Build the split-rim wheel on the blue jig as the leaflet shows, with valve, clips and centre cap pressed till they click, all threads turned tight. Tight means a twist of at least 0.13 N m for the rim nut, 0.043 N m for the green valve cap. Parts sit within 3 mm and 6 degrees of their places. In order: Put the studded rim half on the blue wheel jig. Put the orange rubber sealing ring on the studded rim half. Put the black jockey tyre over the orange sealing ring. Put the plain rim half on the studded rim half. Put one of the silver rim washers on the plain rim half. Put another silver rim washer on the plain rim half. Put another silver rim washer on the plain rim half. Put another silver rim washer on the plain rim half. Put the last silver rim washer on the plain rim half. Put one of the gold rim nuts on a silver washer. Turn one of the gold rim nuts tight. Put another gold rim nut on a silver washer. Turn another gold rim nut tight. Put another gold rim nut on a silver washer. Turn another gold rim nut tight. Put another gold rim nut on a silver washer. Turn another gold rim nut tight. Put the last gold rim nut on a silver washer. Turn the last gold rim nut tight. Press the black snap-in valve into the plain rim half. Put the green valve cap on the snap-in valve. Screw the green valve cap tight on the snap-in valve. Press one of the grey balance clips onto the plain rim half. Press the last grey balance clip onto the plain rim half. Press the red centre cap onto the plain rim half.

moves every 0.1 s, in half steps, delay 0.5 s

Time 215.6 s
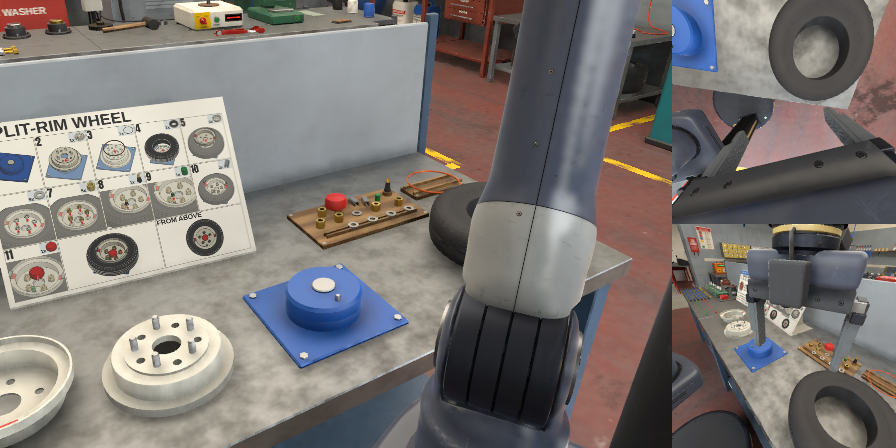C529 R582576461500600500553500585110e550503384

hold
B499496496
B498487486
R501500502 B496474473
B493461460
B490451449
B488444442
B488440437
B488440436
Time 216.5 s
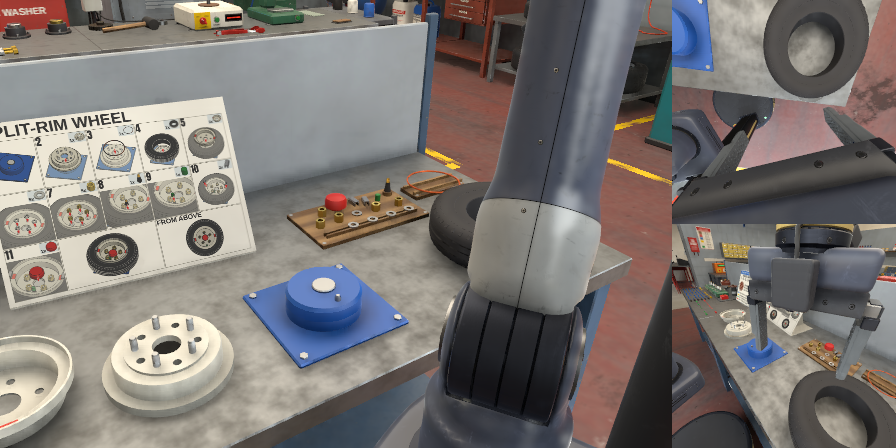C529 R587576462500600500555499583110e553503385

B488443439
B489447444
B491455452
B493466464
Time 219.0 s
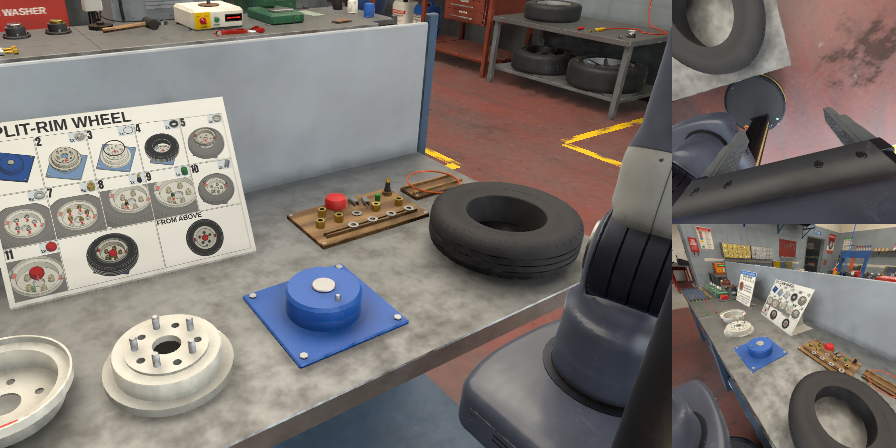C529 R639581465501600500583499556110e592498399

R395508474
R395510474
R397514473
R397514473
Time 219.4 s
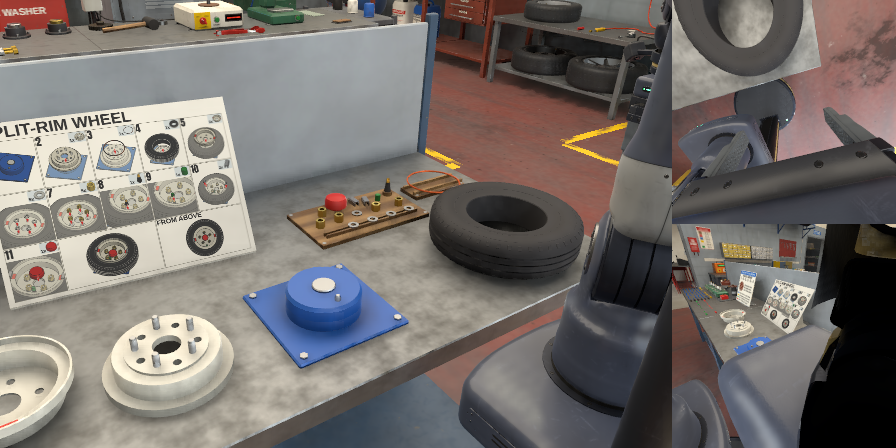C529 R616584459501600500583499556110e585498385

R400514473500500503497
R400516473
R396518476
R396514478
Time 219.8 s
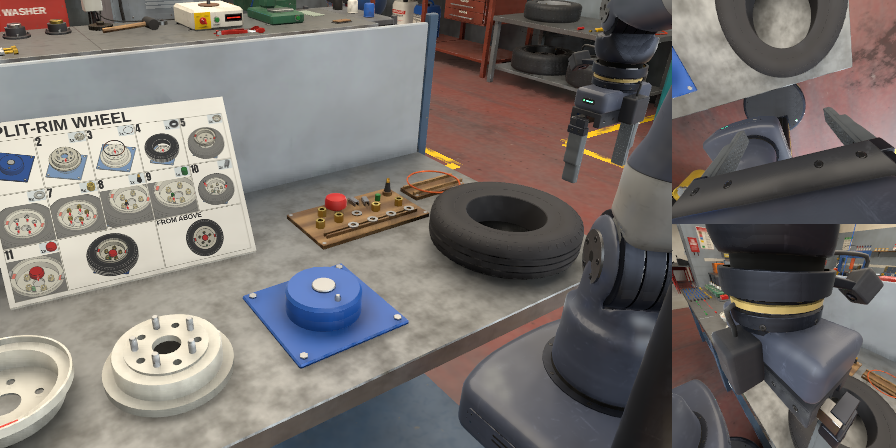C529 R593587452501600500583499556110e587501373

R393510478
R392508476
R389508476
R390512473
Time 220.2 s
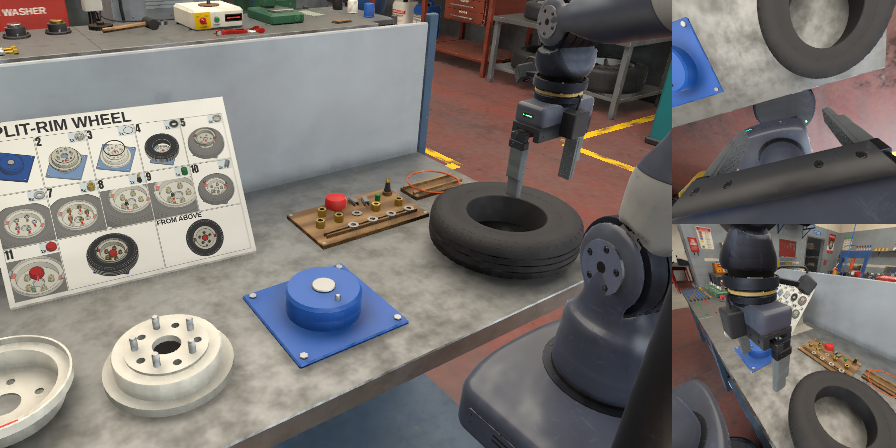C529 R569591446501600501583499556107e599501374

R393516471
R395516471
R397516473
R396516476
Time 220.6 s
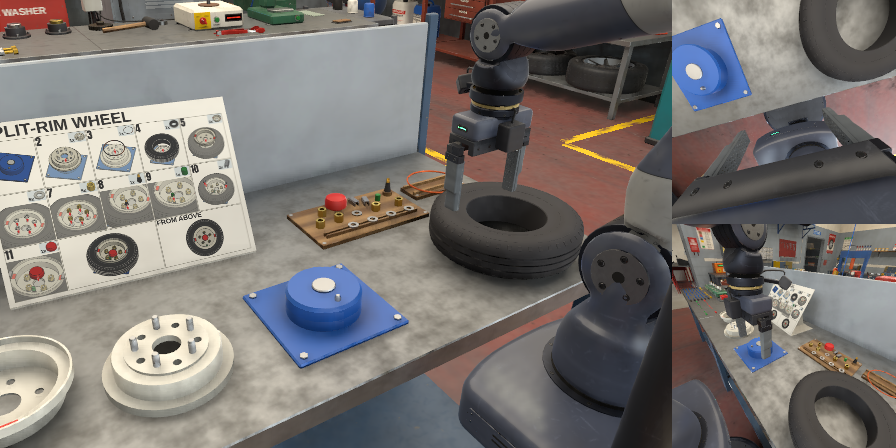C529 R549593441501600501583499556107e599499383

R400516480498498501503
R403516481
R406514478500500503496
R407512473
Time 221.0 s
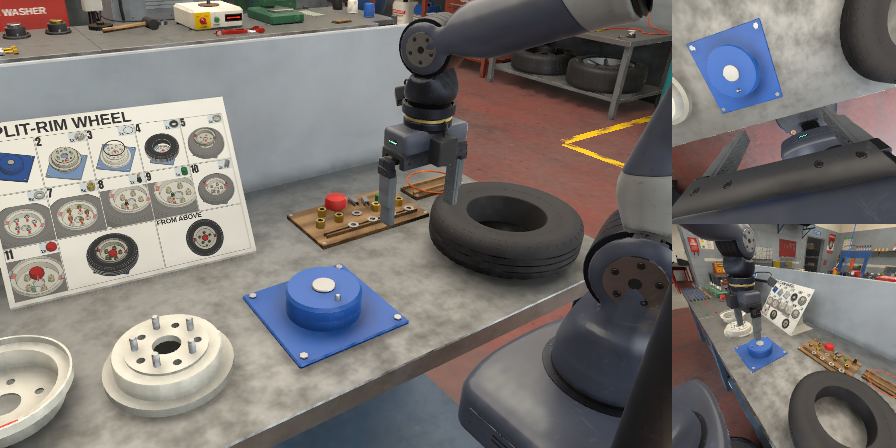C529 R526596435501600501583499556107e589498395

R406510468498500501496
R407514473
R412516479
R412514479
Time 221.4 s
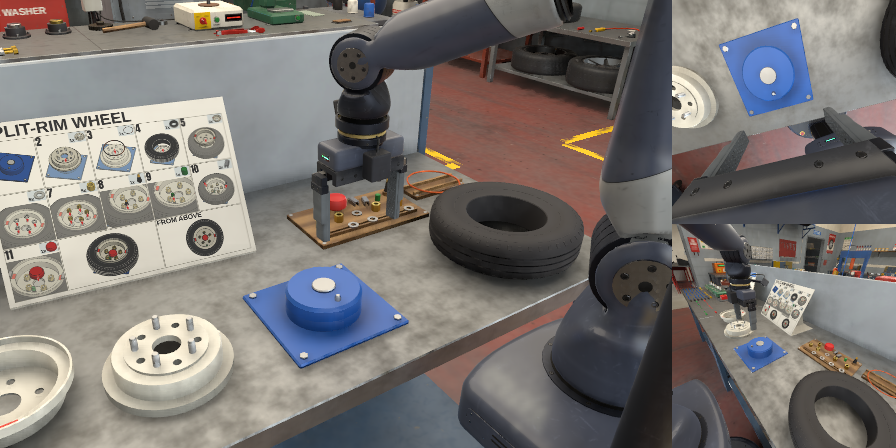C529 R502600429501600500583499556110e568500403

R413512478
R414514475
R418518477
R420520477
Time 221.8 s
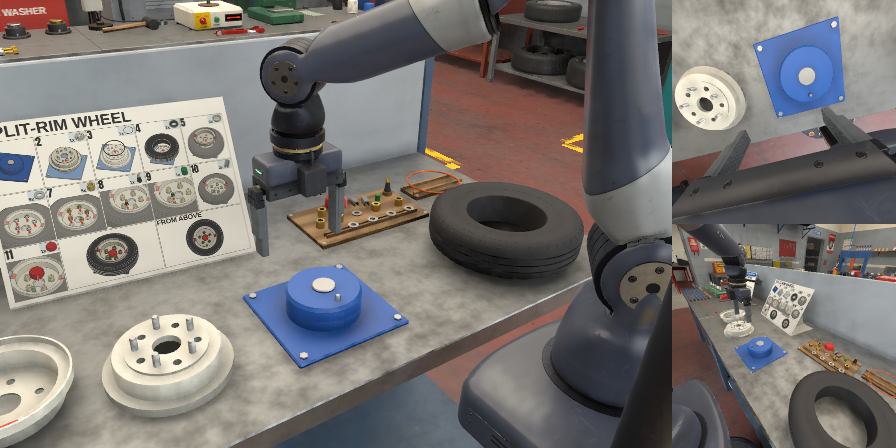C529 R484603424501600500583499556105e556504404

R427520480
R433522481
R435524484
R448526487
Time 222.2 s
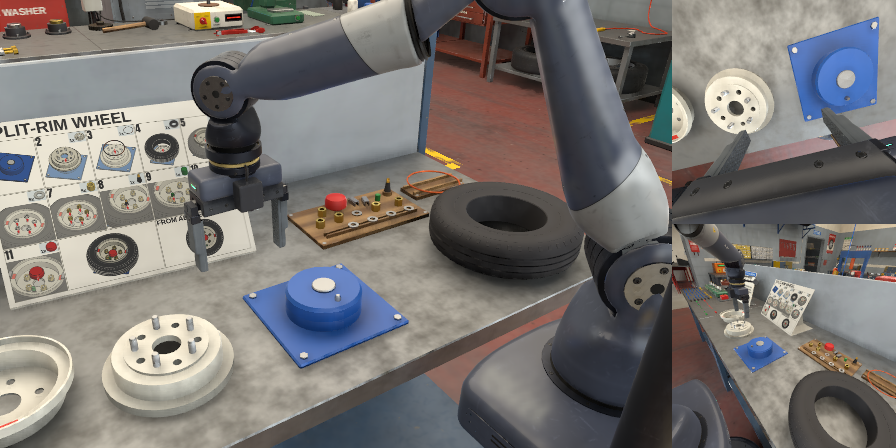C529 R464606419501600500583499556105e540512404

R466526491
R484516495
hold
R503498500501500502500
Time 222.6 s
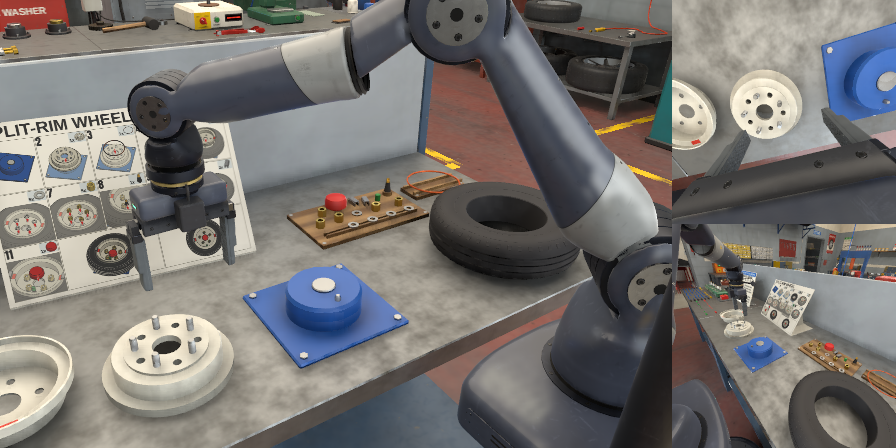C529 R448611414501600500583499556105e527523404

hold
hold
hold
hold
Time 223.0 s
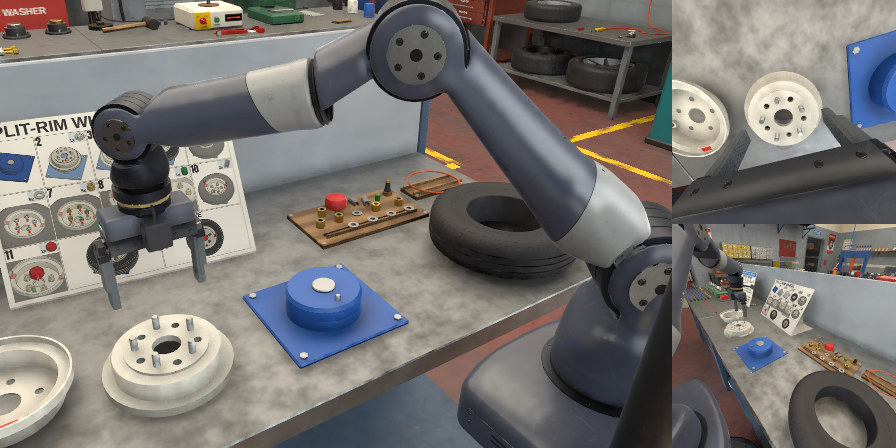C529 R439616412501600500583499556105e519531403

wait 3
R504496499
hold
hold
R503498500
hold
hold
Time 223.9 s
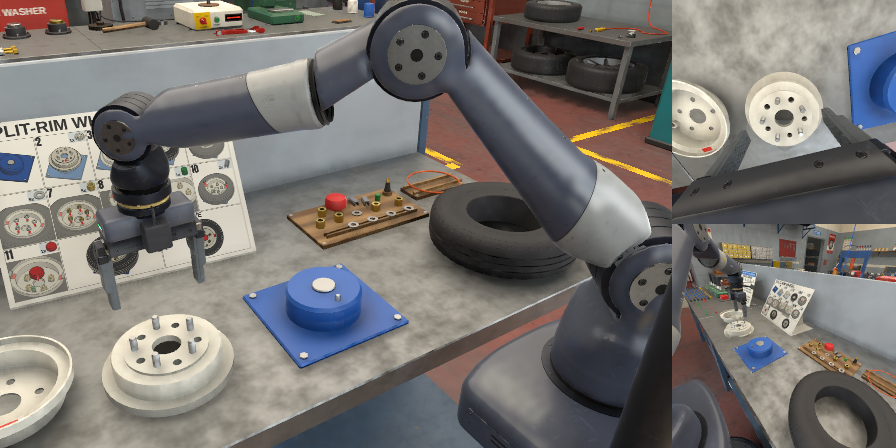C529 R439616412500600500583500556105e519531403

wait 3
R502518496
R502540493
R500552490
R499550488
R500544490
R502536496
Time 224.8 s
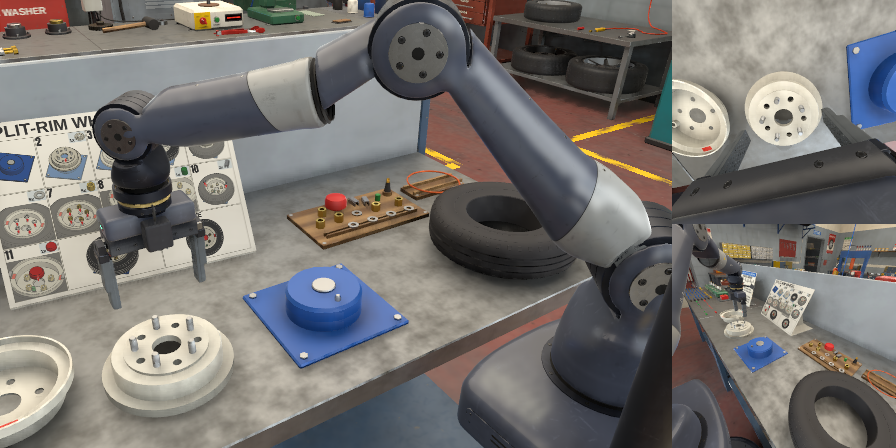C529 R439616412500600500583500556105e520530403

R503528500
R503524500
R502512499
hold
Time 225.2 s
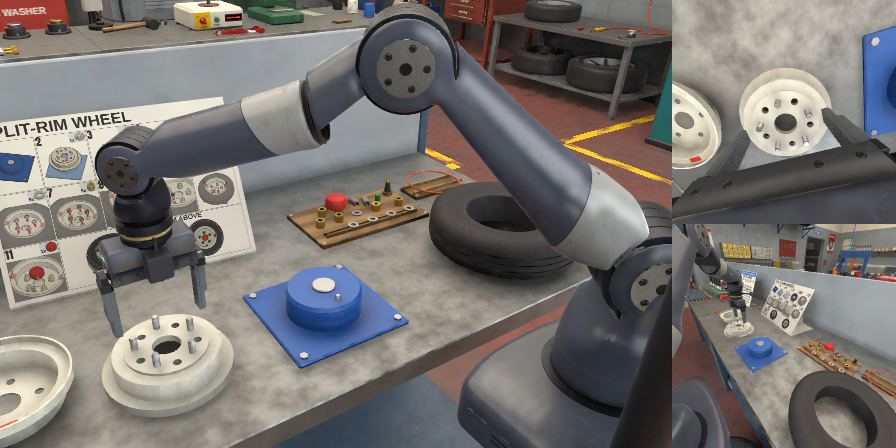C529 R439627410500600500583500556105e517534402

R503498500
R503498500500500500460
R503498500500500500460
R503498500500500500460
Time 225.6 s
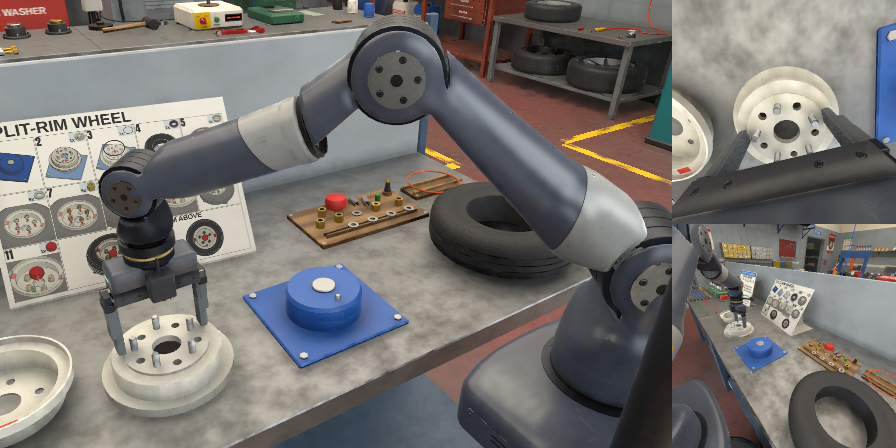C529 R439634410500600500583500556105e515537402

R503498500500500500460
R503498500500500500490
R503498500500500500490
R503498500500500500490
hold
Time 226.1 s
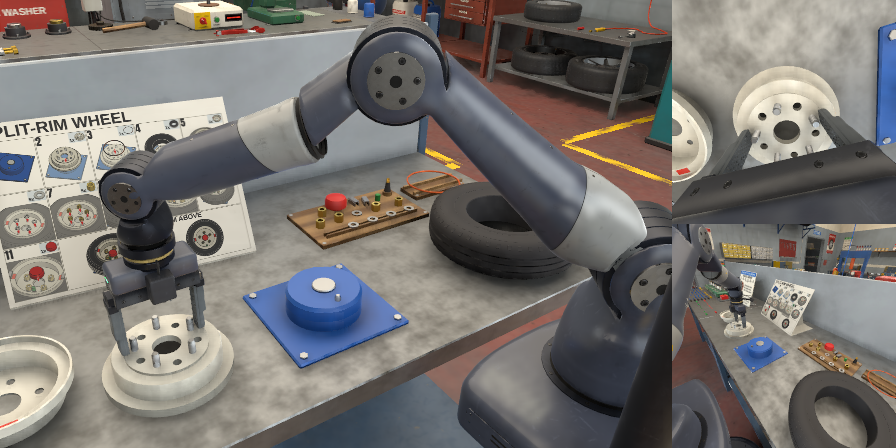C529 R439634410500600500583500556089e515537402

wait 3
R502470499
R506440501
R521420512
R545418526
R570432540
R589450551
R593470557500502500500
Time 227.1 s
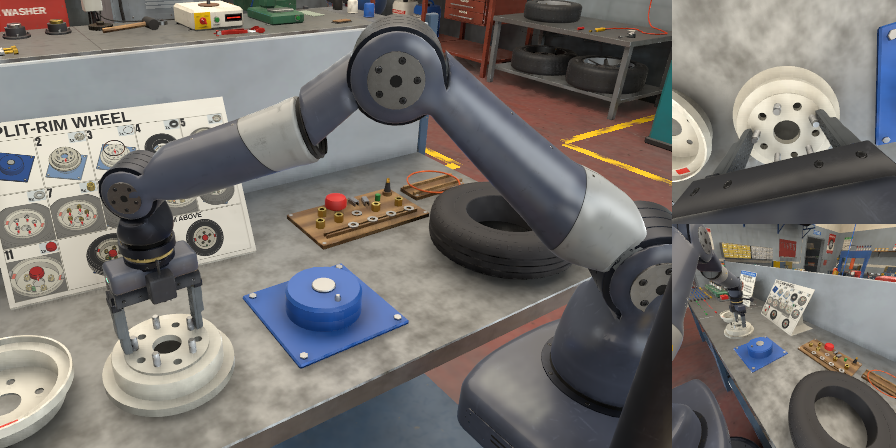C529 R439632410501600500583499556089e515536402

R590478560
R592486558499502498500
R592492556
R593498553
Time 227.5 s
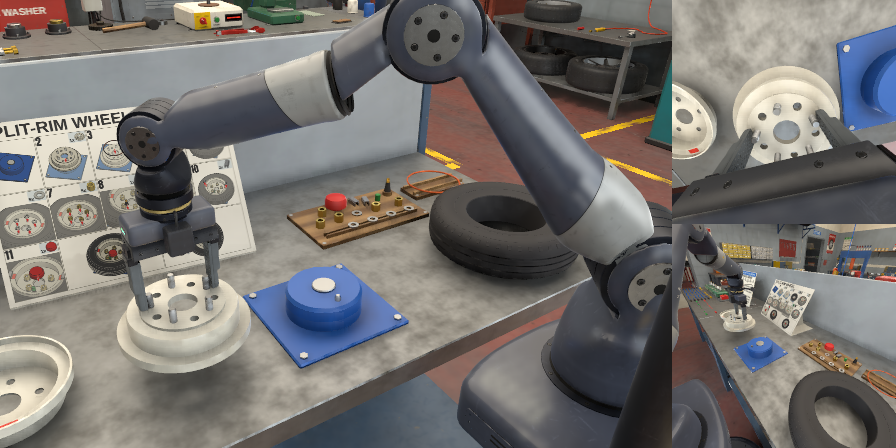C529 R447617415500600500583500556089e525524404

R589500551
R582504549500502500500
R572508546
R549516531
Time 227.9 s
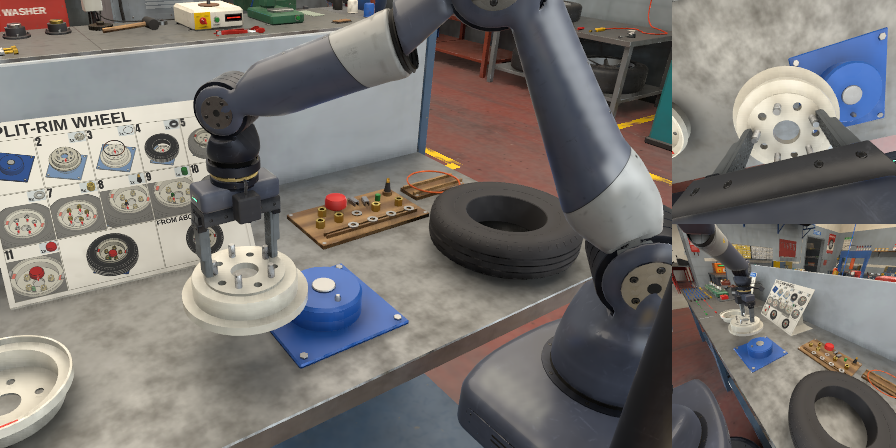C529 R467613427500600500583500555089e540513408

R525520516
R509512506
R504500502
hold
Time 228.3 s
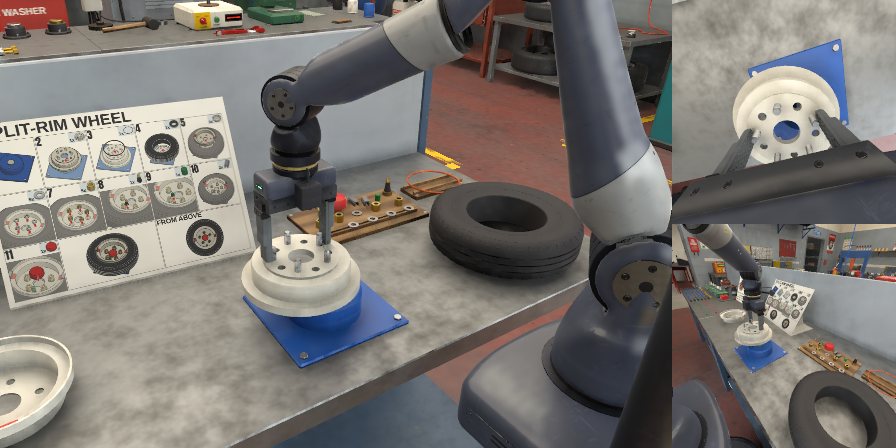C529 R486614439500600500584500555089e551508411

hold
hold
hold
hold
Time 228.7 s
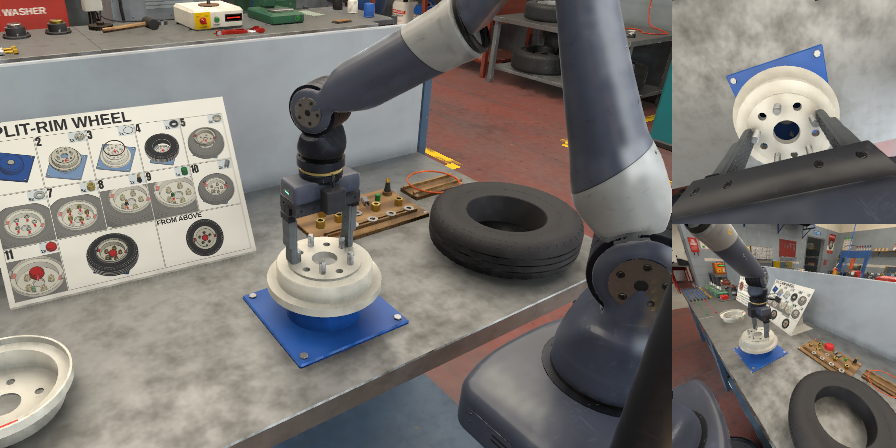C529 R493618443500600500584500555089e553507413

R501512502
R499528506
R500532507499502498500
R502524506
R504518502
R506514501
R504512499
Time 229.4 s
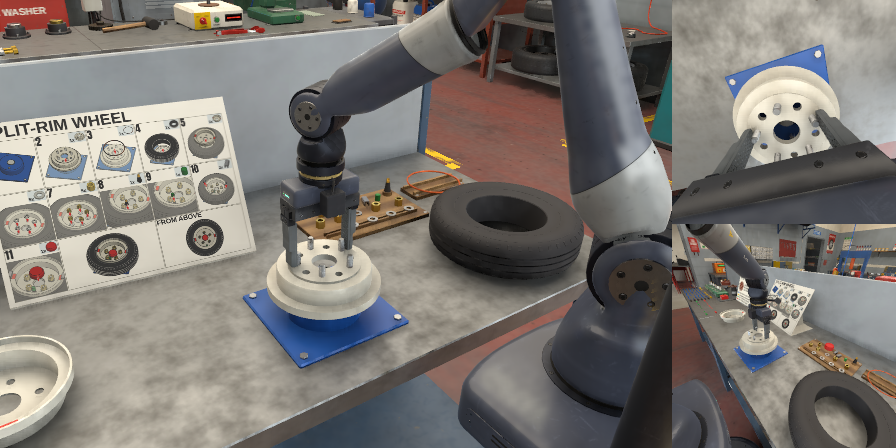C529 R493621444500600500584500554089e552508414

R503508498
R502504499
hold
hold
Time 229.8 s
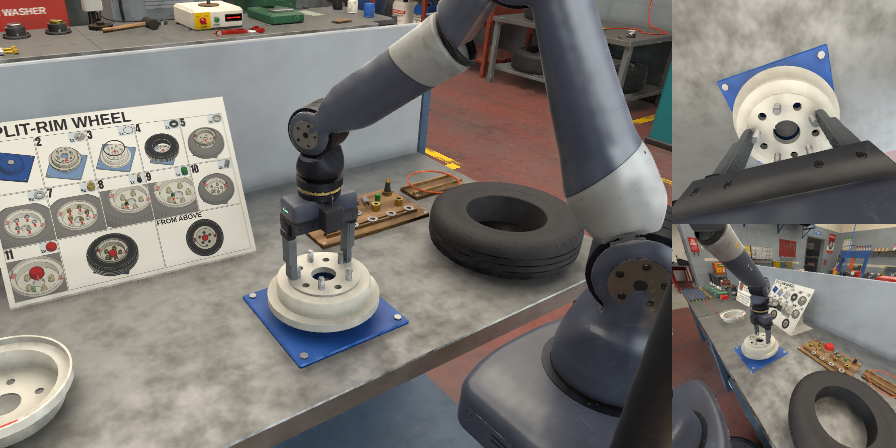C529 R493627445501600500584500554089e548511416

hold
R503498500500500500514
hold
hold
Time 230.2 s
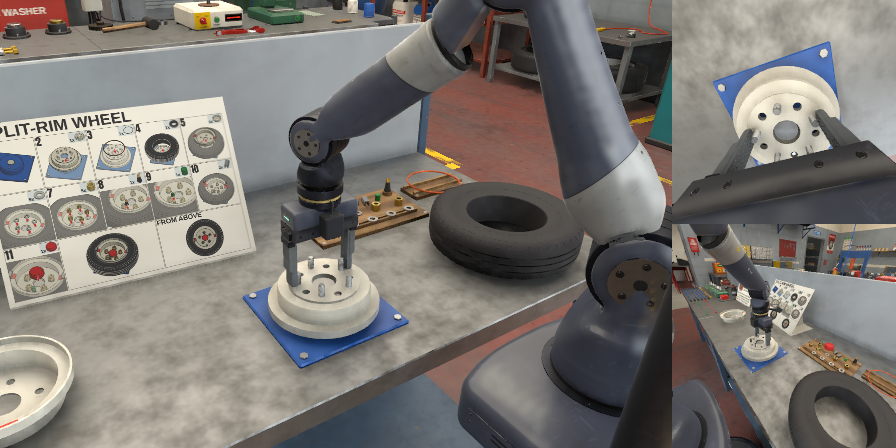C529 R492630444501600500584500554089e547511417

hold
hold
hold
R502476499
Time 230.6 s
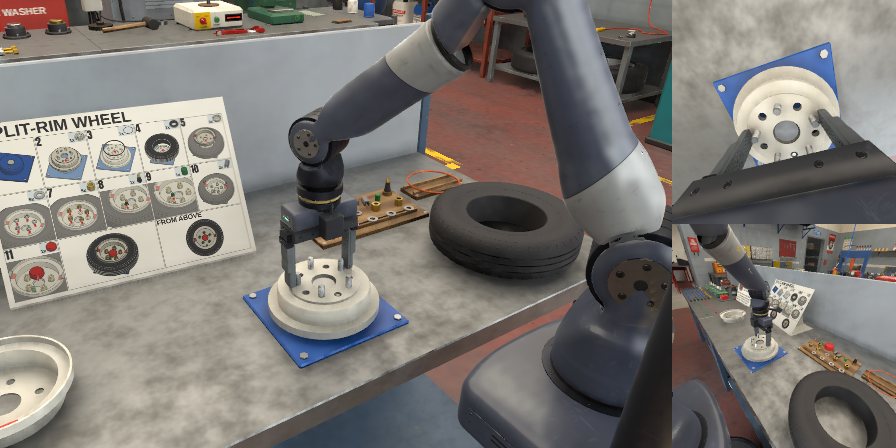C529 R492629445501600500584500554099e546511417

R503454500500502500496
R515452516501508502500
R531466537500518500491
R547478559500532500500
R557484575500542500492
R560490585500544500500
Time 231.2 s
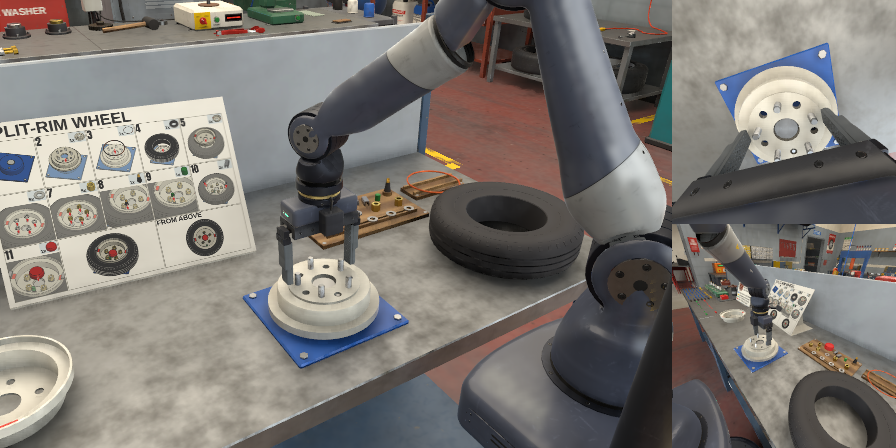C529 R492626445501600500584500554103e547511417

R559492591500546500492
R560494593500546500500
R563496593502546499492
R562498591502546499500
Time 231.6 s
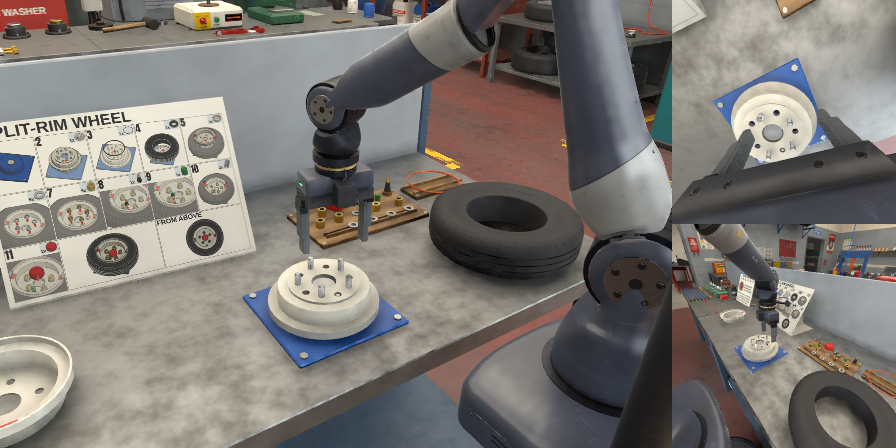C529 R501619456500600500594500534084e556507418

R559498588502544499492
R560500585500544500500
R557500582500544500493
R554502582502542499500
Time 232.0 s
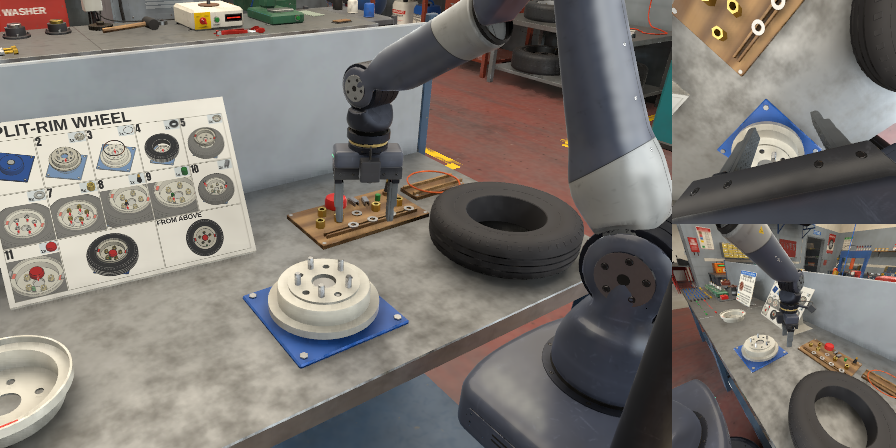C529 R513618474500600499600500503072e559508424

R556502583502542499492
R556504581502542499500
R555506579502540499494
R553510577500538500500
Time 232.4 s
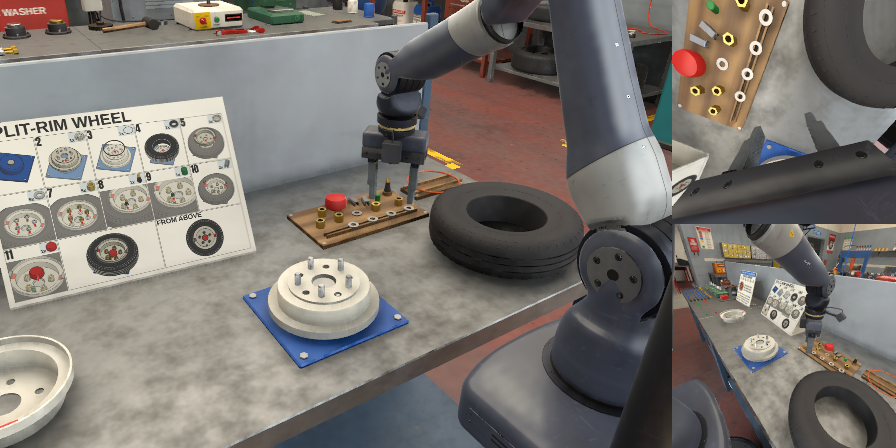C529 R526618493500600499595500470056e563510434

R553512577500540500493
R552510576502538499500
R549508575502536499494
R545512573503536500500
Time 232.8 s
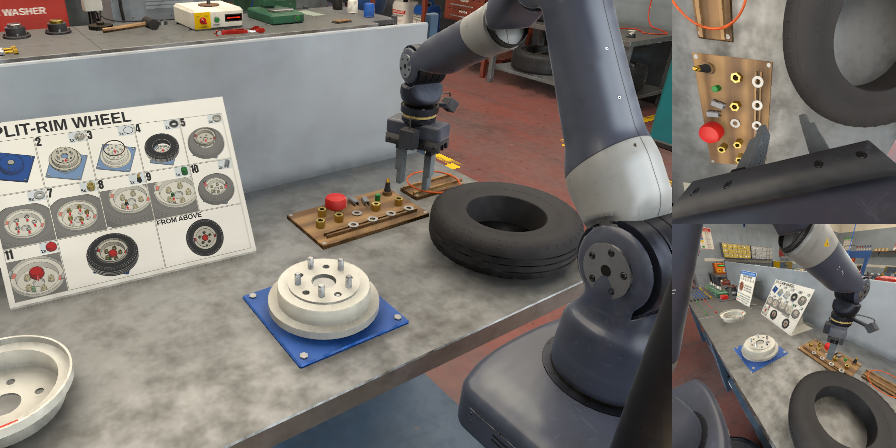C529 R538619511500600499581499441041e567515444

R543518570503534500495
R539526565500532500500
R533530557500528500500
R526534541502522499500
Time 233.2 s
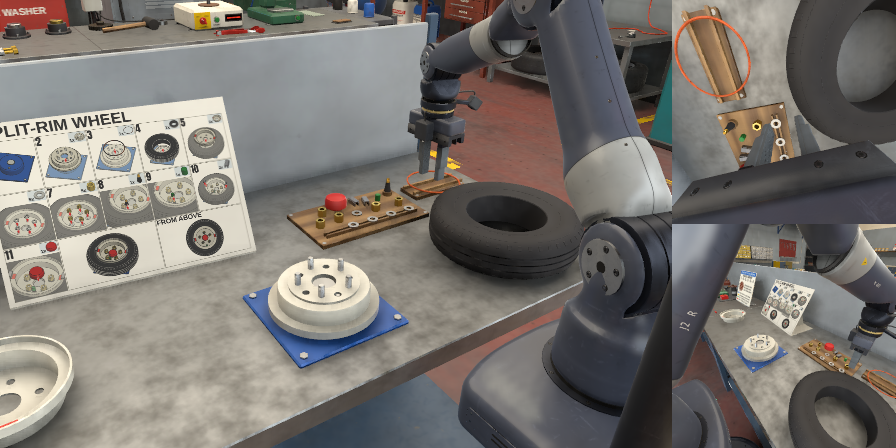C529 R550621528500600499560499420028e570523455

R514532522502512499500
R507518510
R501504502501502502503
hold
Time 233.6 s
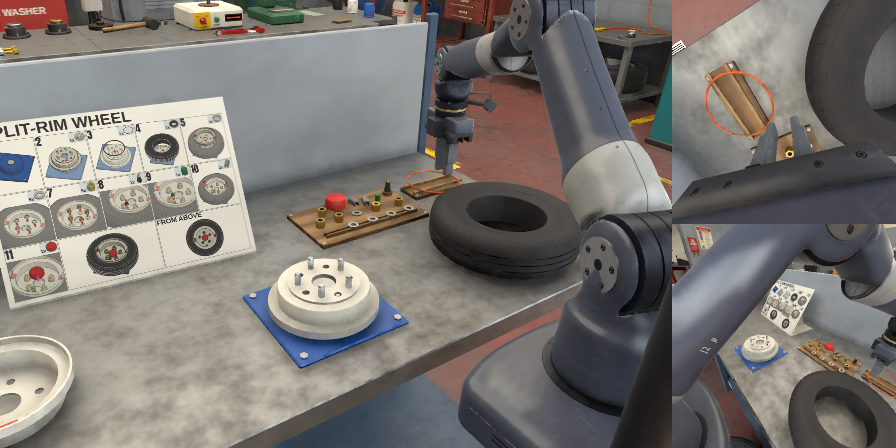C529 R560627545500600499536499407021e575537468

R500498497
R502498499500498500496
hold
hold
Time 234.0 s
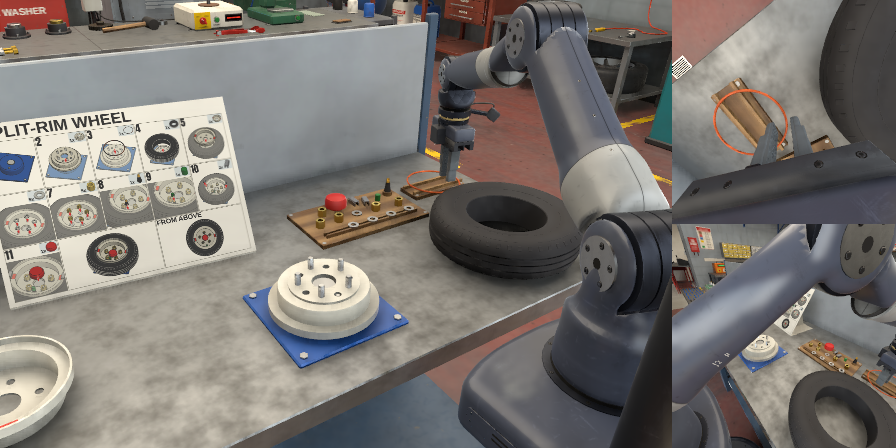C529 R562632548500600499531499405021e575541471

hold
hold
R500498497
R499498496
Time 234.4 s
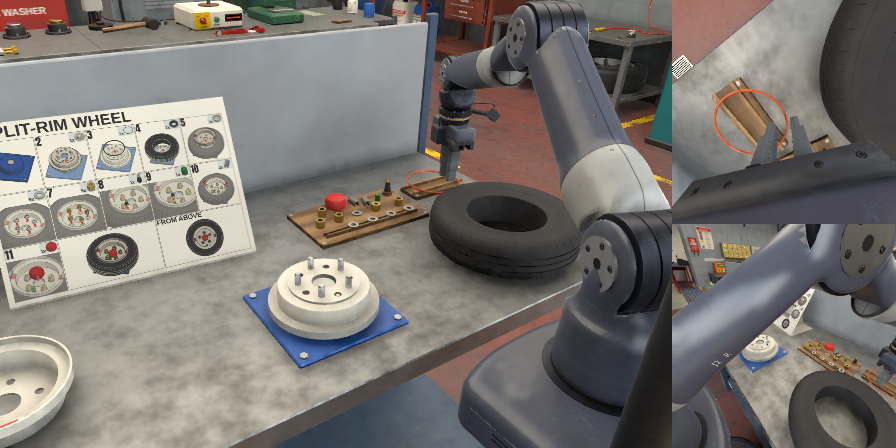C529 R562632548500600499531499405020e575541471

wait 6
R502522496
R502542496
R502544493
R504532495
R502516496
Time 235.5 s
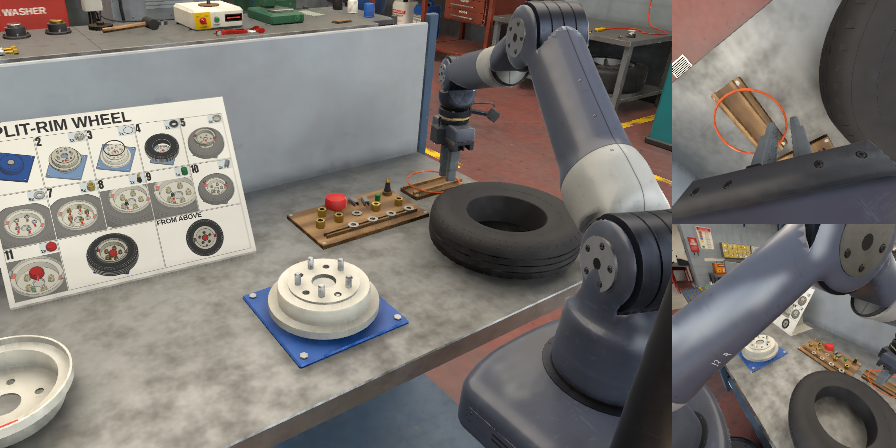C529 R561632548500600499531499405020e575540471

R500504497
hold
R502498499500500500480
hold
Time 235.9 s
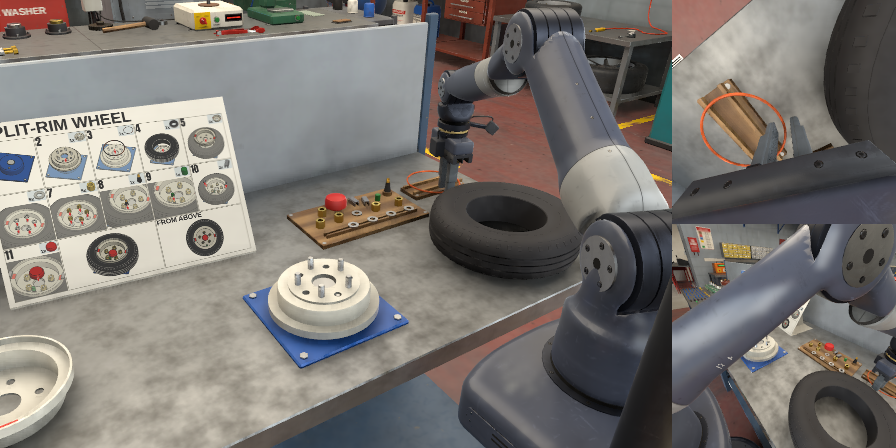C529 R562640547500600499531499405020e575543472

hold
R500498497
hold
hold
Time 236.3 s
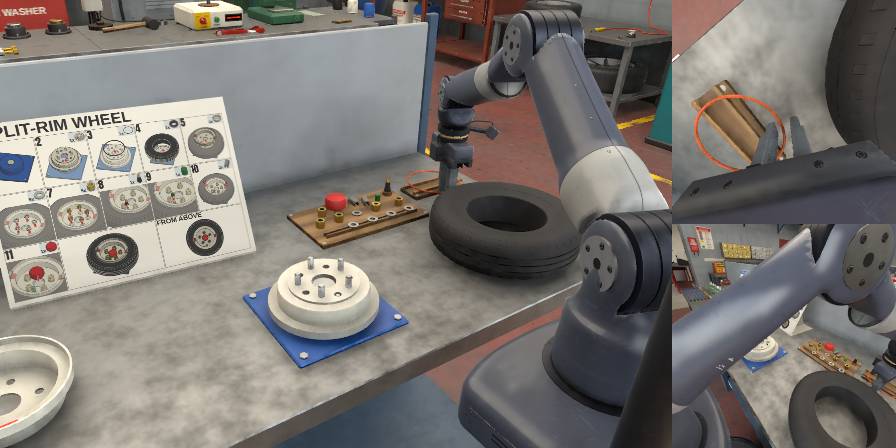C529 R562641547500600499531499405019e575544473

hold
hold
R502472499
R503444500
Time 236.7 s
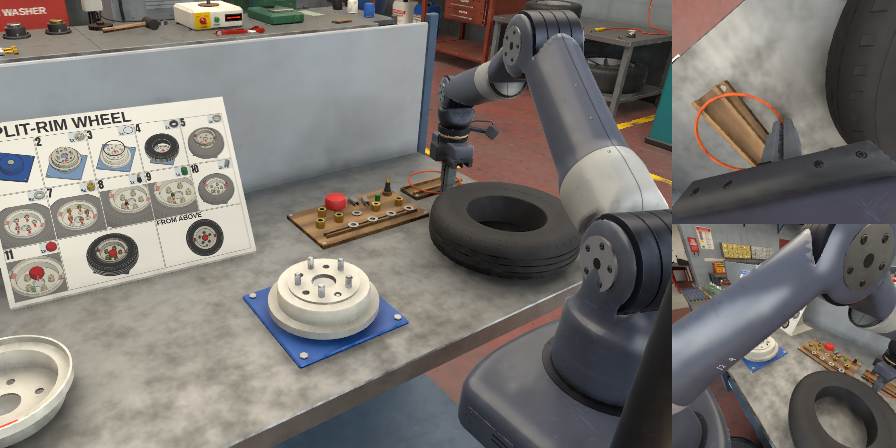C529 R562641547500600499531499405003e575544473

R501416502
R499410498
R499424498
R500450497
R500476497
R500492497
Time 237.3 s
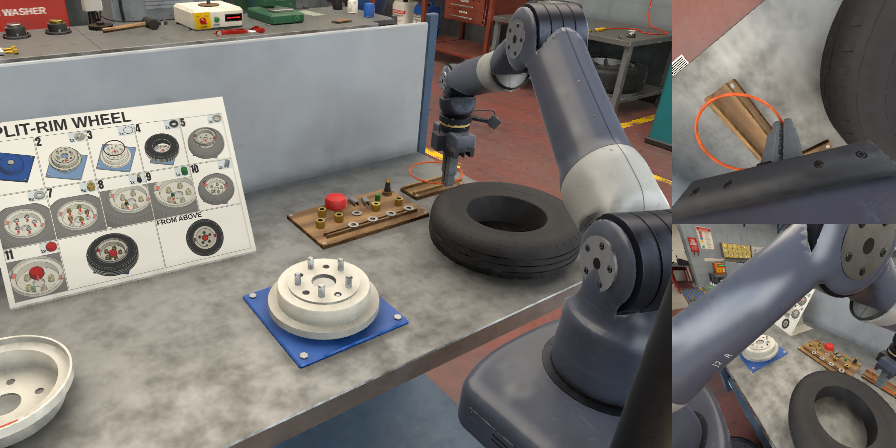C529 R562633547500600499531499405003e575541471

hold
hold
hold
B500501500
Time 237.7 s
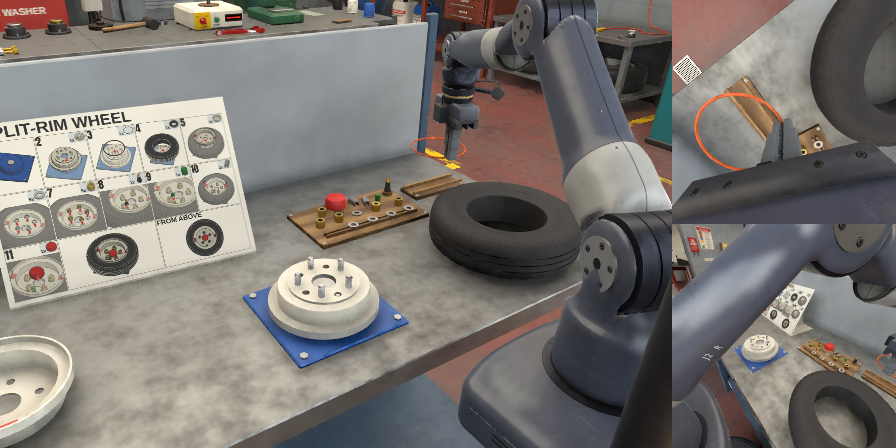C529 R562619547500600499531499405003e576535468

B500507500
B500520500
R498496497502500499500 B501534500
B501546501
B501554501
B501558501
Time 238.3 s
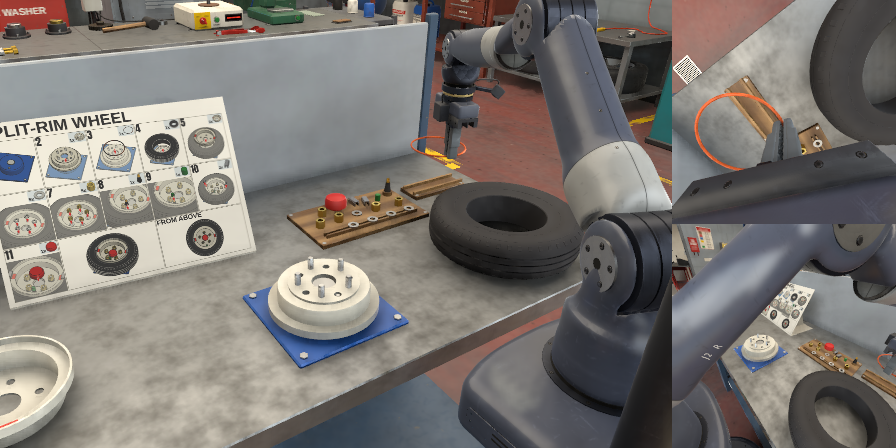C529 R561619547500600499531499405003e575535467

B501559501
B501557501
B501551500
B501542500
